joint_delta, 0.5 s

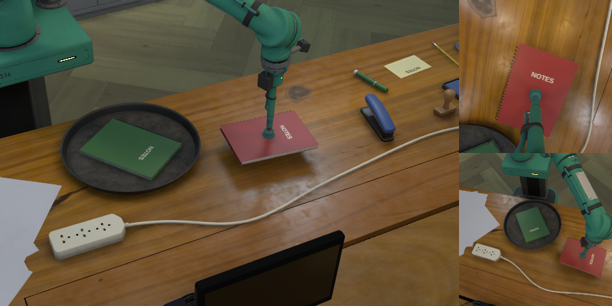R joints -38 66 1 44 -23 82 86, 650 466 51, 0 0 -100, 95 31 0, 0. Torso joints 530. Camera 1750 -347 1148, -64 41 -65, 51 86 4

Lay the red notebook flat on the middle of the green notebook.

R500489486493485542484500
